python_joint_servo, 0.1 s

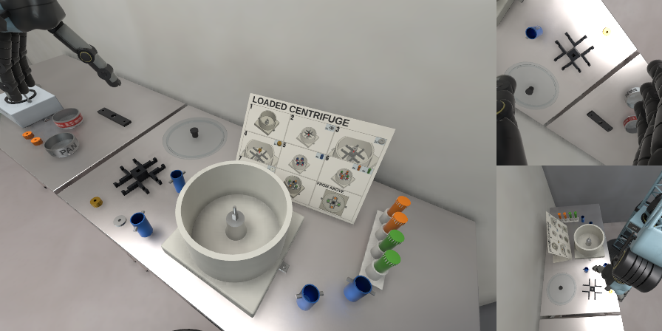R joints 16 17 22 110 -7 55 -81, 638 20 399, 0 0 -100, 0 100 0, 152, tips 0 -92 176, 30 90 178, 0 90 178, -30 90 178. Torso joints 580. Camera 111 -277 640, 66 -13 -74, -18 -98 1
arm.servo_j([0.285, 0.295, 0.378, 1.914, -0.130, 0.957, -1.417])
arm.gripper.move(0.152)
arm.move_thumb(0.000, -0.092, 0.176)
arm.move_index(0.030, 0.090, 0.178)
arm.move_middle(0.000, 0.090, 0.178)
arm.move_ring(-0.030, 0.090, 0.178)
torso.move(0.580)

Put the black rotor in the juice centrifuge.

pass
